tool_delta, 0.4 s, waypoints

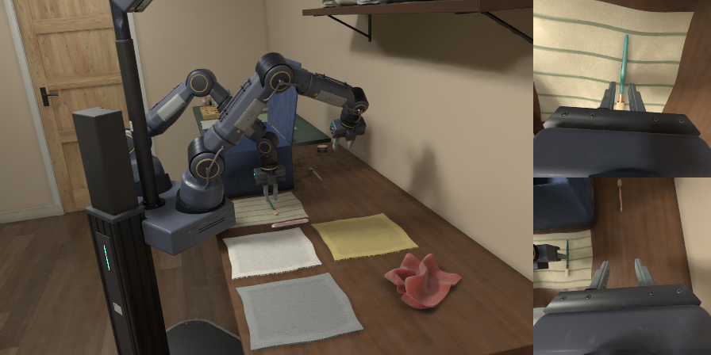R 233 475 1628, -12 80 58, 98 0 20, 45. L -37 667 1658, -2 99 14, 98 -1 20, 22. Base. Camera 711, -3 33 94, 100 8 0

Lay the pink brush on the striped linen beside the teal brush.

R552503589500510500495 L524453397500495500500 B500500500
